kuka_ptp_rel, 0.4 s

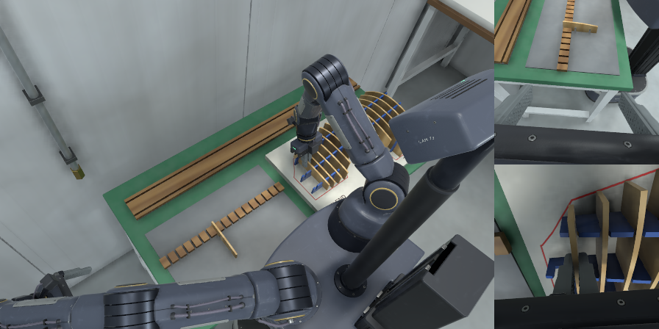R joints -19 55 -48 112 27 38 -31, 350 -282 48, -26 3 -97, -11 -99 0, 5. L joints 55 49 8 48 10 109 -142, 395 511 211, -9 -76 -64, -99 11 0, 110. Torso joints 507. Base. Camera -22 465 1191, 37 -42 -83, -69 -72 5

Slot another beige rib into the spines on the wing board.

R: PTP_REL {A1 1.12, A2 1.09, A3 1.04, A4 -0.40, A5 0.55, A6 -1.05, A7 -0.30}
R: GRIP(0.0)
